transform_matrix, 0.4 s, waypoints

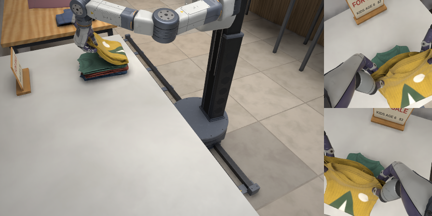R 650 -78 179, -51 34 -79, 84 0 -54, 3, tips 15 36 124, 20 55 125, 5 54 125, -13 48 121, -28 50 109. L 652 76 180, -51 -34 -79, -84 0 54, 4, tips 15 -34 124, 21 -53 126, 4 -52 126, -13 -47 122, -28 -49 109. Base. Camera 675 1110 685, -24 -70 -67, -95 32 0
right matrix: 0.189 0.840 -0.509 0.650 0.939 -0.004 0.343 -0.078 0.286 -0.543 -0.790 0.179; gripper: 0.003; thumb: 0.015 0.036 0.124; index: 0.020 0.055 0.125; middle: 0.005 0.054 0.125; ring: -0.013 0.048 0.121; little: -0.028 0.050 0.109
left matrix: 0.184 -0.840 -0.511 0.652 -0.940 0.002 -0.341 0.076 0.287 0.543 -0.789 0.180; gripper: 0.004; thumb: 0.015 -0.034 0.124; index: 0.021 -0.053 0.126; middle: 0.004 -0.052 0.126; ring: -0.013 -0.047 0.122; little: -0.028 -0.049 0.109
base: 0.000 0.000 0.000

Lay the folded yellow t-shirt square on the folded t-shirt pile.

right matrix: 0.193 0.830 -0.523 0.678 0.938 0.000 0.347 -0.077 0.289 -0.558 -0.778 0.138; gripper: 0.000; thumb: 0.017 0.056 0.116; index: 0.020 0.043 0.120; middle: 0.004 0.048 0.122; ring: -0.012 0.048 0.122
left matrix: 0.190 -0.828 -0.527 0.679 -0.939 0.003 -0.344 0.077 0.286 0.560 -0.777 0.139; gripper: 0.000; thumb: 0.016 -0.045 0.121; index: 0.021 -0.047 0.123; middle: 0.005 -0.049 0.124; little: -0.027 -0.049 0.109
